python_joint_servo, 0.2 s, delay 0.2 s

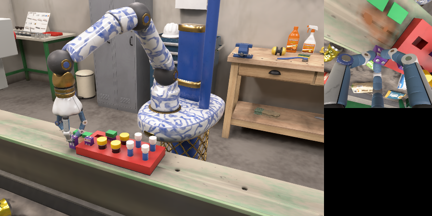R joints -8 33 -14 85 9 63 -111, 573 -18 50, -1 0 -100, -23 97 0, 14, tips 0 -14 145, 14 7 145, -15 7 146. Torso joints 496. Base. Camera 1004 664 492, -74 -54 -40, -59 80 2
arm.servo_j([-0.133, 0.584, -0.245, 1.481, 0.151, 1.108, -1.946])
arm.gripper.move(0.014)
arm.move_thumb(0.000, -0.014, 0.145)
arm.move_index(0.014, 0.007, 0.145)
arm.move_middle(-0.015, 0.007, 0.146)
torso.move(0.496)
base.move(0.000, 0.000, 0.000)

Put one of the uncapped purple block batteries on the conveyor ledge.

arm.servo_j([-0.133, 0.590, -0.243, 1.495, 0.152, 1.082, -1.947])
arm.gripper.move(0.000)
arm.move_thumb(0.000, -0.012, 0.144)
arm.move_index(0.004, 0.006, 0.142)
arm.move_middle(-0.005, 0.005, 0.142)
